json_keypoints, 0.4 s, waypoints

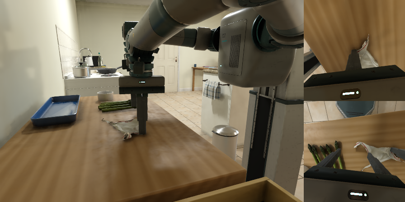R 533 30 65, 1 -1 -100, 6 100 -1, 110. L 517 221 13, 2 1 -100, 100 2 2, 0. Base. Camera 539 742 235, -10 -96 -24, -99 11 -2
{"right": {"points": [532.4, 31.4, 185.2, 529.1, -34.2, 65.7, 537.4, 95.1, 64.7]}, "left": {"points": [514.9, 220.7, 133.4, 526.7, 221.5, 13.6, 506.7, 221.1, 13.3]}, "base": [0.0, 0.0, 0.000]}

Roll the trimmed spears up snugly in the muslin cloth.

{"right": {"points": [532.5, 31.5, 185.2, 529.2, -34.1, 65.7, 537.5, 95.2, 64.7]}, "left": {"points": [501.7, 220.3, 130.8, 512.7, 221.4, 10.9, 492.7, 221.0, 10.8]}, "base": [0.0, 0.1, 0.000]}
